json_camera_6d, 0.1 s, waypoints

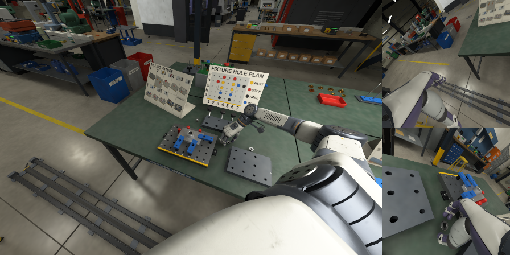R 224 87 769, 0 69 73, -95 22 -21, 40, tips 15 19 124, 23 74 125, 6 75 125, -10 40 66, -21 40 59. L -579 176 220, 0 69 73, 47 64 -61, 96, tips 15 12 123, 21 -106 124, 4 -106 125, -13 -107 122, -28 -104 102. Base. Head -28 47. Camera 1497, 0 -69 -73
{"right": {"position": [0.224, 0.087, 0.769], "rotation": [0.302, 0.693, -0.655, -0.953, 0.217, -0.210], "gripper": 0.040, "thumb": [0.015, 0.019, 0.124], "index": [0.023, 0.074, 0.125], "middle": [0.006, 0.075, 0.125], "ring": [-0.010, 0.040, 0.066], "little": [-0.021, 0.040, 0.059]}, "left": {"position": [-0.579, 0.176, 0.220], "rotation": [0.885, -0.338, 0.320, 0.466, 0.642, -0.608], "gripper": 0.096, "thumb": [0.015, 0.012, 0.123], "index": [0.021, -0.106, 0.124], "middle": [0.004, -0.106, 0.125], "ring": [-0.013, -0.107, 0.122], "little": [-0.028, -0.104, 0.102]}, "base": [0.000, 0.000, 0.000], "head": [-0.485, 0.813]}

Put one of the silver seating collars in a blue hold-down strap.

{"right": {"position": [0.224, 0.086, 0.768], "rotation": [0.302, 0.693, -0.655, -0.953, 0.216, -0.210], "gripper": 0.018, "thumb": [0.015, 0.031, 0.124], "index": [0.023, 0.063, 0.125], "middle": [0.006, 0.062, 0.125], "ring": [-0.010, 0.040, 0.065], "little": [-0.022, 0.040, 0.059]}, "left": {"position": [-0.579, 0.176, 0.221], "rotation": [0.885, -0.338, 0.320, 0.466, 0.643, -0.609], "gripper": 0.096, "thumb": [0.015, 0.012, 0.123], "index": [0.021, -0.106, 0.124], "middle": [0.004, -0.106, 0.125], "ring": [-0.013, -0.107, 0.122], "little": [-0.028, -0.104, 0.102]}, "base": [0.000, 0.000, 0.000], "head": [-0.477, 0.812]}
